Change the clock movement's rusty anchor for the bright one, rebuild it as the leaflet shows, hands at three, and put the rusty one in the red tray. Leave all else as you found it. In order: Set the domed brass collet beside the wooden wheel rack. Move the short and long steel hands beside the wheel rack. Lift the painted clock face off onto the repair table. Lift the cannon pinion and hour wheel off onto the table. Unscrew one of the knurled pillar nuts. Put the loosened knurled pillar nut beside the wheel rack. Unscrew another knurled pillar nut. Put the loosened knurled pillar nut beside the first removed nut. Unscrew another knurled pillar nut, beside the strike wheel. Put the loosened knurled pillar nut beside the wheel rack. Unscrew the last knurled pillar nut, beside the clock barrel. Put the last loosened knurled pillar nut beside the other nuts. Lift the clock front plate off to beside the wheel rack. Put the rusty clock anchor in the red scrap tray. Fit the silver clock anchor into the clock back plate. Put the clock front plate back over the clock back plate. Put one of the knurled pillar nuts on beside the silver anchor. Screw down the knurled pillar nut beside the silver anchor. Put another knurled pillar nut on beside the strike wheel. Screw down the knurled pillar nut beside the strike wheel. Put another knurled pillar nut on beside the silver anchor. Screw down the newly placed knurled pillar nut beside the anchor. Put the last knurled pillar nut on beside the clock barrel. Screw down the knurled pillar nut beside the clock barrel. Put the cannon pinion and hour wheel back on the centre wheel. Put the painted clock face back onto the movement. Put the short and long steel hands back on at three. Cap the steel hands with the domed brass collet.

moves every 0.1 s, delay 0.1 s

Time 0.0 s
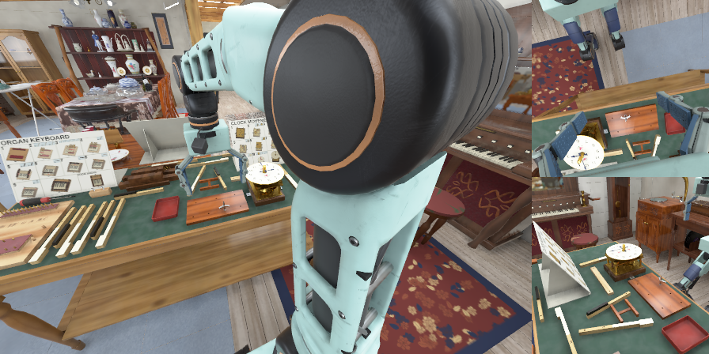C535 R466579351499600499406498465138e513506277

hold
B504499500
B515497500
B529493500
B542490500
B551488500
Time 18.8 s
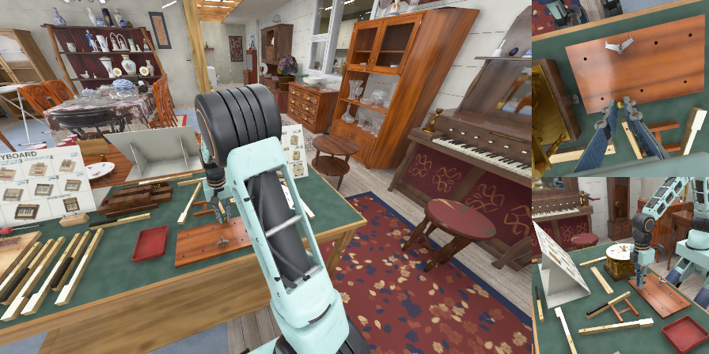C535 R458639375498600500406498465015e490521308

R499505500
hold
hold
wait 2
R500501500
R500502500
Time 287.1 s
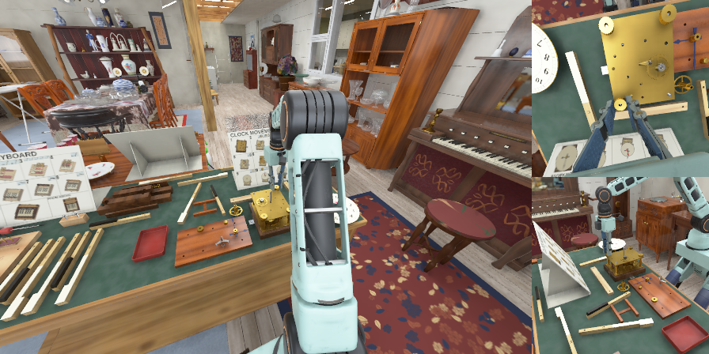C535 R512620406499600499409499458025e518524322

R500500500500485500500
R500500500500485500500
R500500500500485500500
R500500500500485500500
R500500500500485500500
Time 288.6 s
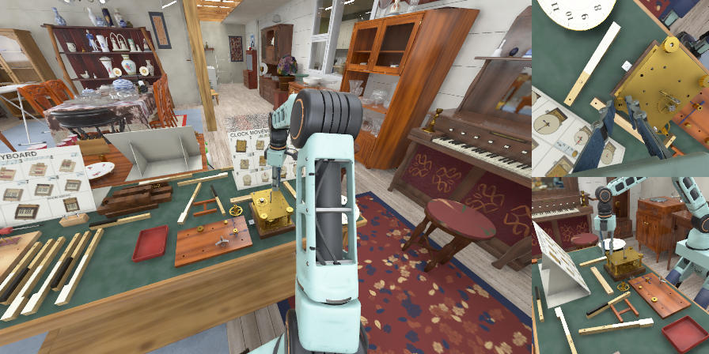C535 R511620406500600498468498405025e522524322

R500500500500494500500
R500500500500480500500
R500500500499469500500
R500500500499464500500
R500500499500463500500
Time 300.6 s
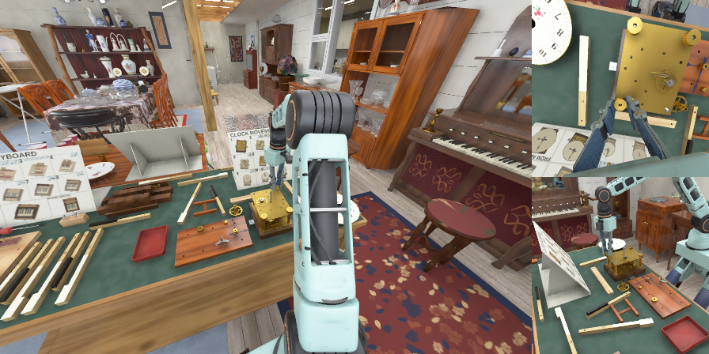C535 R512620406499600498431498427025e520524322

R500499500500461500500
R500499500500461500500
R500499500500461500500
R500499500500461500500
R500499500500461500500
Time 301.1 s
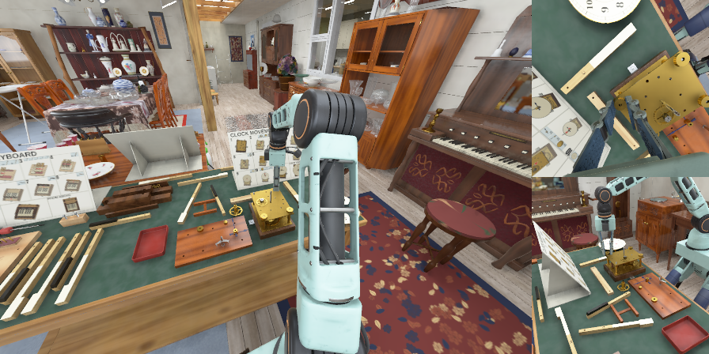C535 R511620406501600498499498400025e525525323

R500499500500461500500
R500499500500461500500
R500499500500460501500
R500499500500461501500
R500499500500462500500
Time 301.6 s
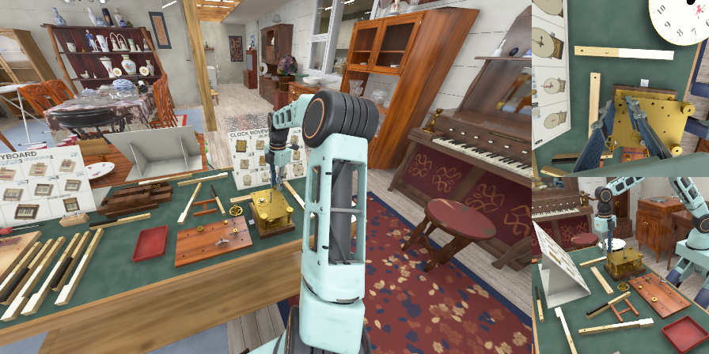C535 R511620405501600499568498426025e529525323

R500499500500461500500
R500499500500461500500
R500499500500461500500
R500499500500461500500
R500499500500469500500
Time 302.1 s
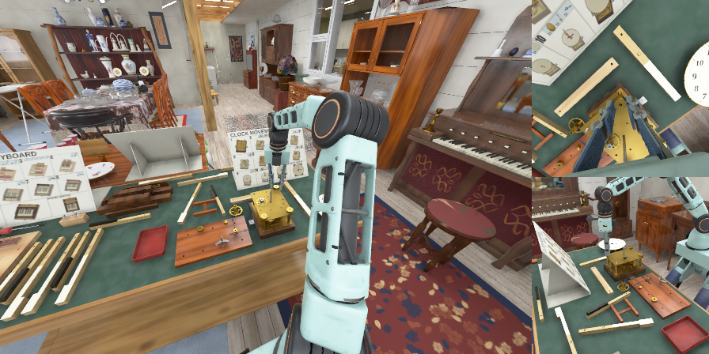C535 R510620405502600500600498491025e534527323

R500499500500484500500
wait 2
R500500500500500500500
hold
R500499500
R500498500
Re504501500
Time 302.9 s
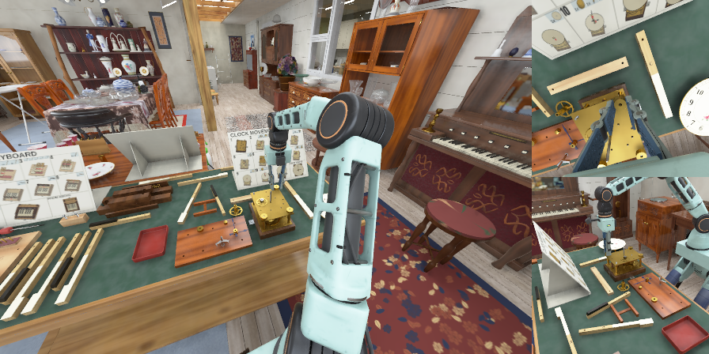C535 R511620405502600500598498520025e536527324

R500500500
hold
hold
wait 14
R500500500500500500515
R500500500500500500514
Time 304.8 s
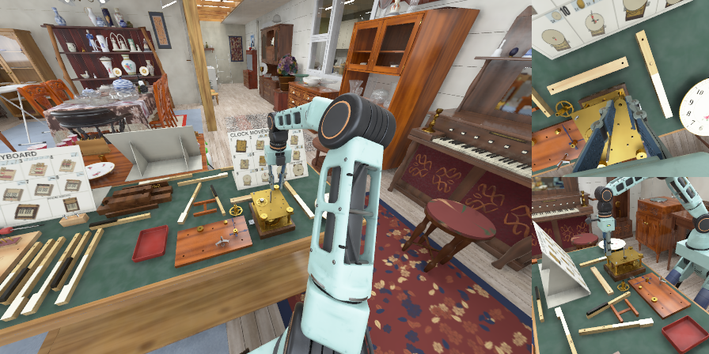C535 R511620405502600500598498520025e537528324

hold
hold
hold
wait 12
R500499500
hold
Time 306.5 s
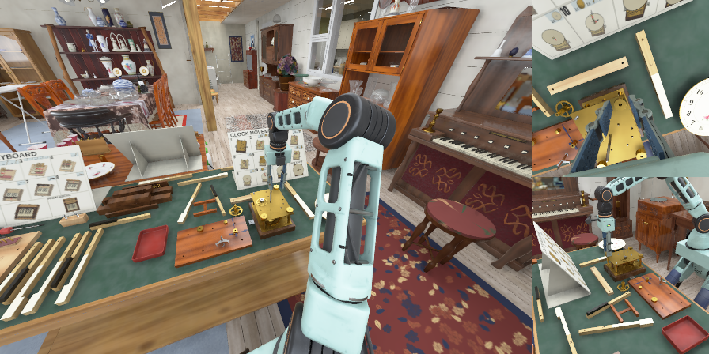C535 R511620405502600500598498520039e537528324

hold
hold
R500500499500507500500
R500500499500519500500
R500500500500527500500
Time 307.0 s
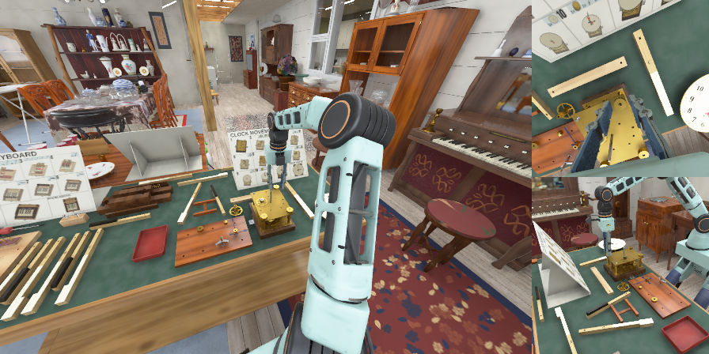C535 R511620404502600500599498512039e537527324

R500500501500531500500
R500500501500531500500
R500500500500530500500
R499500500500530500500
R500500500500530499500
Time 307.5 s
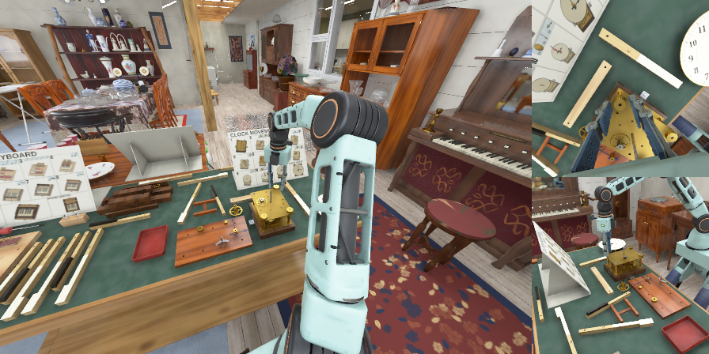C535 R511620405502600499592498461039e533526323

R500500501500530499500
R500500501500530500500
R500500500500530500500
R500499499500530500500
R500499500500529500500
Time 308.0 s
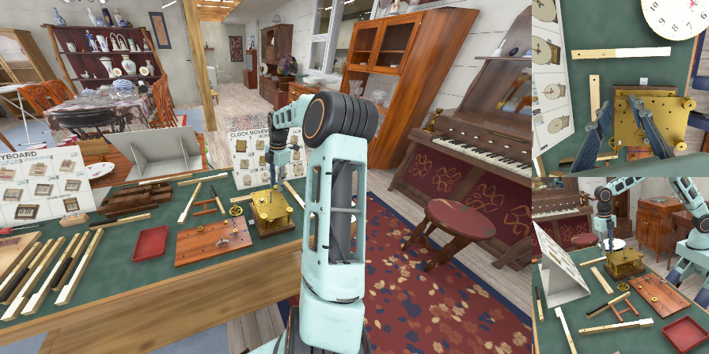C535 R511620406501600498550498414039e529525323

R500500500500530500500
R500500500500530500500
R500500500500530500500
R500500500500530500500
R500500500500530499500
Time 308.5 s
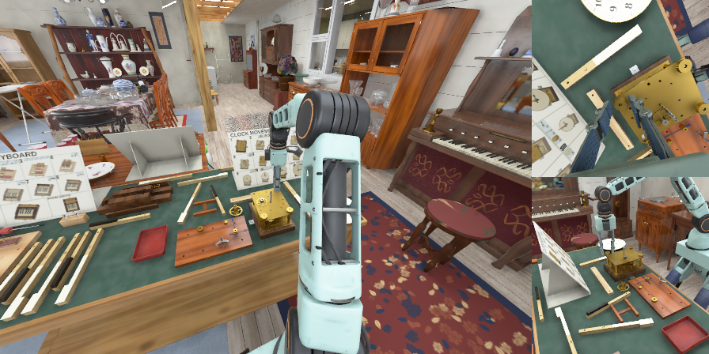C535 R511620406500600498501498400039e525525323

R500500500500530499500
R500500501500530500500
R500500501500530500500
R500500500500530500500
R500500499500530500500
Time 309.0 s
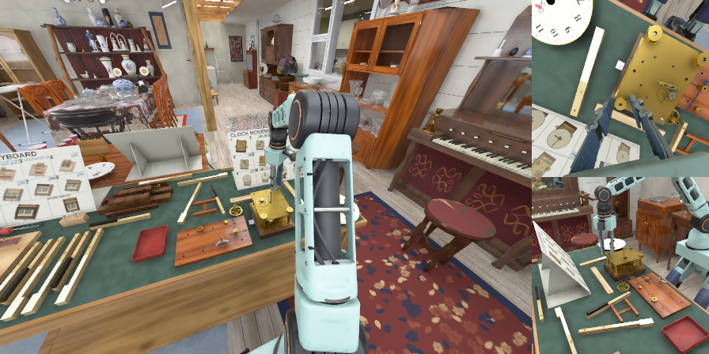C535 R512620406499600498441498419039e522524323

R500500499500530500500
R500500500500530500500
R500500501500530500500
R501500501500530500500
R500500500500523500500
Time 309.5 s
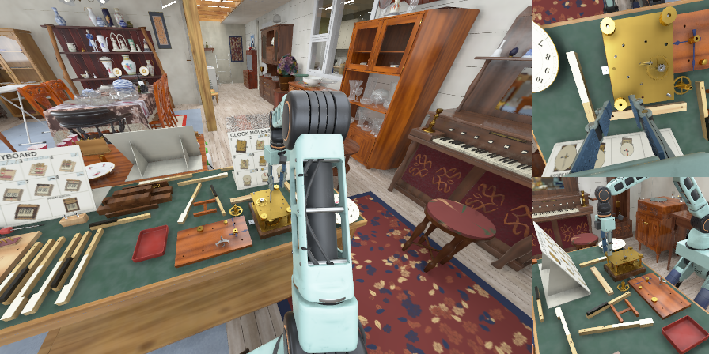C535 R512620406498600499406498465039e518524322

R500500499500511500500
hold
hold
hold
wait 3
R499500500500500500461
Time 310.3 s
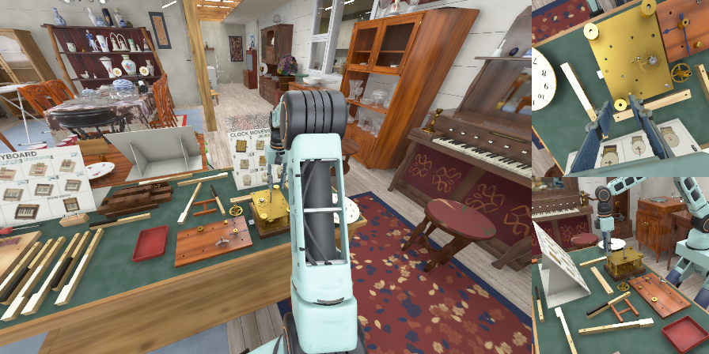C535 R512620405498600499402498480039e517524322

hold
hold
hold
hold
hold
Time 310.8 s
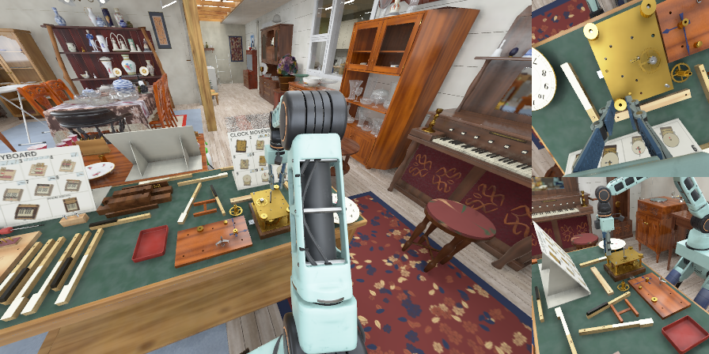C535 R512620405498600499402498480025e517524322

hold
R500500500
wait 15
R500500500500491500500
R500500500500475500500
R500500500500464500500
R500500500500461500500
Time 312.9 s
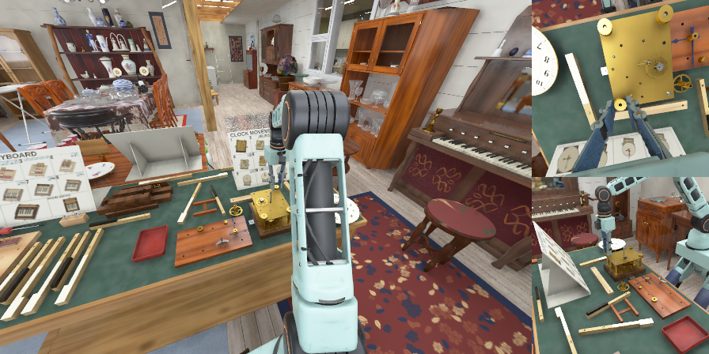C535 R512620405499600498410498456025e518524322

R500500500500462500500
R500500500500461500500
R500500500500461500500
R500500500500461500500
R500500500500462501500
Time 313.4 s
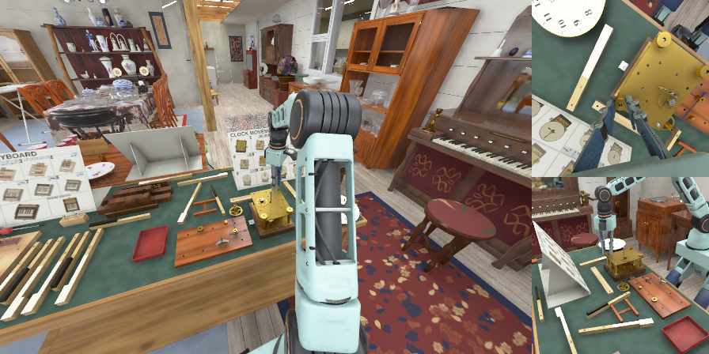C535 R512620406500600498458498409025e522524322

R500500500500461501500
R500500500500461500500
R500500500500461500500
R500500500500461500500
R500500500500460500500
